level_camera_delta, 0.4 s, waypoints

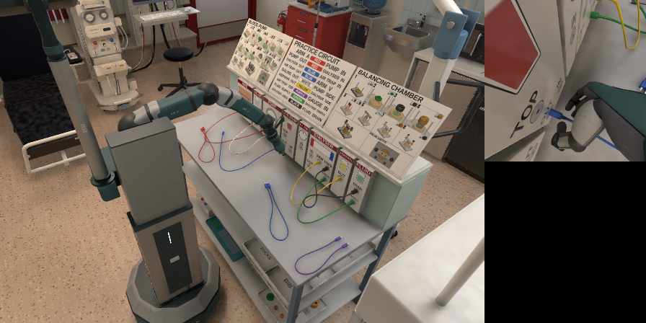R 205 1058 1399, 13 70 70, 41 61 -68, 16, tips 17 25 106, 17 68 107, 6 44 74. Base. Camera 1978, 0 64 77, 100 0 0

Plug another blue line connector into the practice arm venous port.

R425441464498491494500t500500500i500500500m500500500 B500500500
